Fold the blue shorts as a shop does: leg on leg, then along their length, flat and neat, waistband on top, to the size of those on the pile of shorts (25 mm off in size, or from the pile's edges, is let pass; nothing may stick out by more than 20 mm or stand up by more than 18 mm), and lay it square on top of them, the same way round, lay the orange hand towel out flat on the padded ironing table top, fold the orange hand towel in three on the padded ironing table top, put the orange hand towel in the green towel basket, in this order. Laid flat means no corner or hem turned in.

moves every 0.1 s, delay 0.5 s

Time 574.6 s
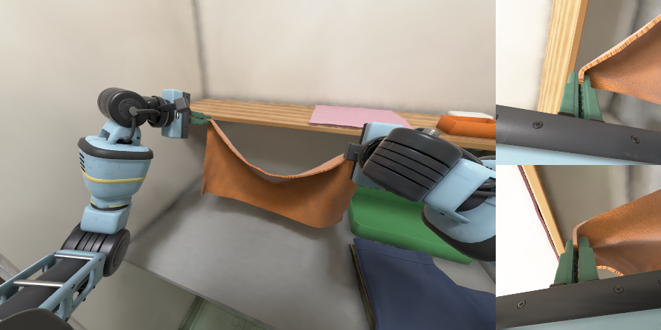C531 R570549345531533589487594470004e613558257 L472542380558531575489595470003e422593306 E520530

R503500501 L492507504
L495504502
L498501501
hold
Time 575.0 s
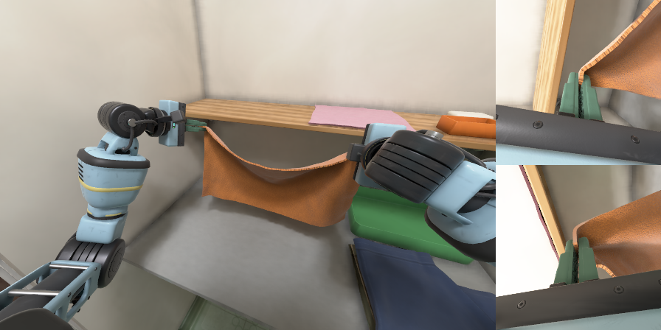C531 R572550346532532589489595470004e614558256 L468547383557531576489595470003e419597304 E520530

hold
hold
hold
hold
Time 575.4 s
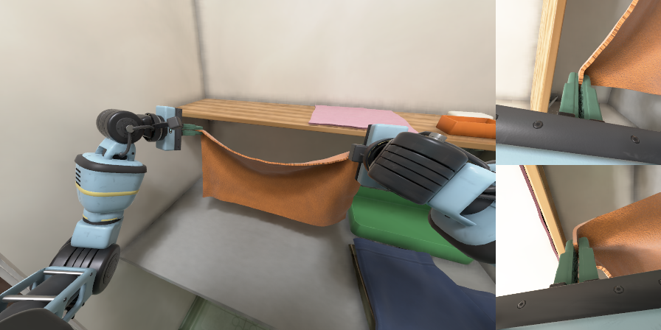C531 R573550346531531590489595471004e615558256 L465550384557530577489595471003e418598302 E520530

hold
hold
hold
hold
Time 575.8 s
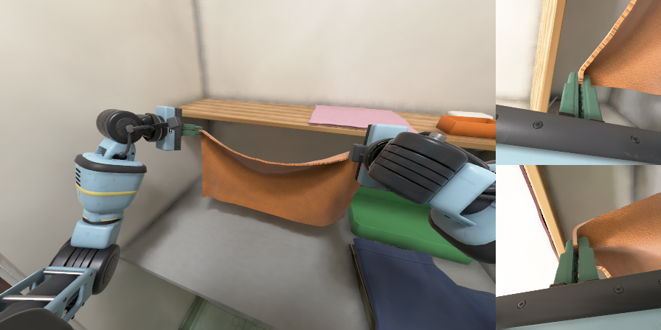C531 R573550346531531590489595471004e615558256 L465550384557530577489595471003e418598302 E520530

hold
hold
hold
hold
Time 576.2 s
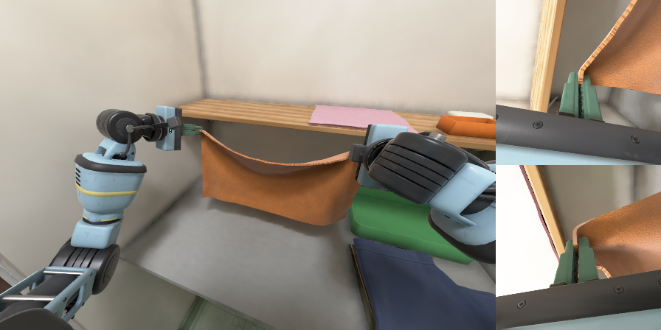C531 R573550346531531590489595471004e615558256 L465550384557530577489595471003e418598302 E520530

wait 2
R501501500
R501503501 L500502502
R502505503500500499500 L500505504500500499500
R502507504 L500507505
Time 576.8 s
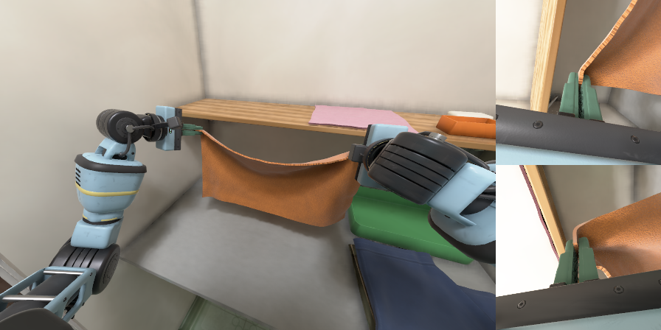C531 R573550346531531590489595471004e615558256 L465550384557530577489595471003e418598302 E520530

R502508505 L499507506
R503508506 L499508507500501500500
R503508506 L500509507e504504498
R503509507 L500509508500501499500
R504509508 L500509509
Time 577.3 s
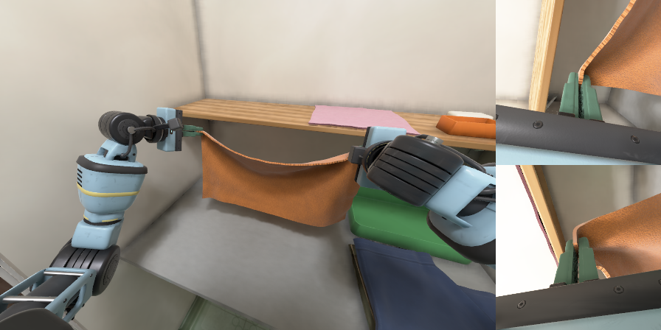C531 R574552348532531590490595471004e615559255 L465552385557530577490595471003e418599302 E520530

R504510508 L500509510
R503509508 L500509510501501500500
R503508509 L500508510
R503507509 L500507510500501499500
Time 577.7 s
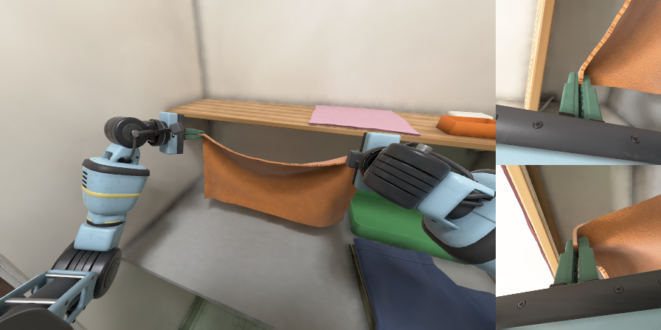C531 R575556350532531590490595471004e615562255 L465556389558530576490595470003e419600301 E520530

R504507509 L501506510
R504507509 L501506510500501499500
R503506508 L501506509
R503505508 L501505508500501500500
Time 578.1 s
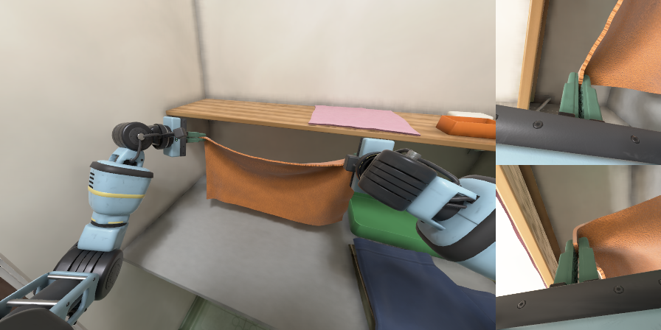C531 R576560354532531590490595471004e614564256 L465560393559529575490595471003e419601301 E520530

R503503507 L501504507500501500500
R502503506 L501503507500501500500
L500502504
hold
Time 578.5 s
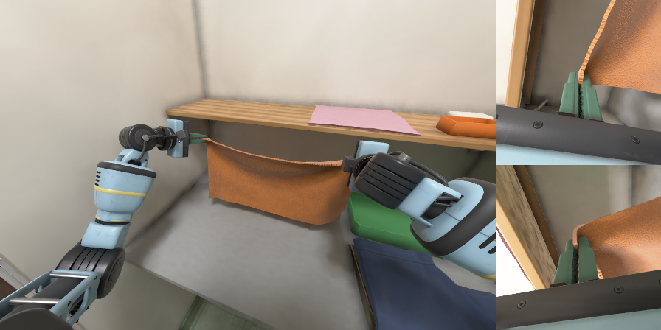C531 R578563358532531590490595471004e613565256 L465562398561529574491595471003e420600302 E520530

hold
hold
hold
hold
